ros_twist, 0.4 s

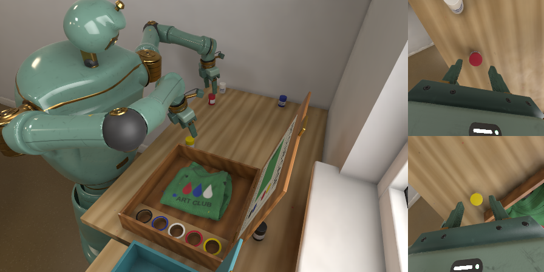R 342 189 100, 11 29 -95, 94 -35 0, 58. L 237 527 90, 6 13 -99, 88 -47 0, 61. Base. Camera 778 -419 672, -40 67 -63, 85 53 1

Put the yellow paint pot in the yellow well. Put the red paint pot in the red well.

right_twist: {linear: {x: 0.002, y: -0.001, z: -0.056}, angular: {x: -0.02, y: -0.01, z: 0.00}}
right_gripper: {position: 0.053}
left_twist: {linear: {x: 0.002, y: 0.007, z: -0.045}, angular: {x: 0.00, y: 0.00, z: 0.00}}
left_gripper: {position: 0.057}
cmd_vel: {linear: {x: 0.000, y: 0.000}, angular: {z: 0.000}}
